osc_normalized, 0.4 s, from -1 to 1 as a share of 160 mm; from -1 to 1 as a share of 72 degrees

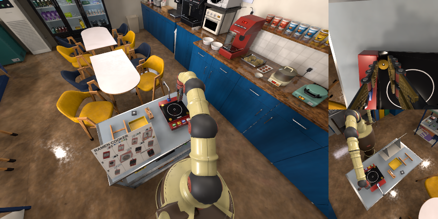R 775 -247 105, 0 0 -100, -99 -16 0, 24. Base. Head -19 53. Camera 52 164 1013, 57 -20 -80, -33 -95 0

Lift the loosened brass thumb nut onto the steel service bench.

[0.000, 0.003, 0.015, 0.002, 0.000, 0.596, 0.77, 0.000, 0.000, 0.000, 0.000, 0.000]
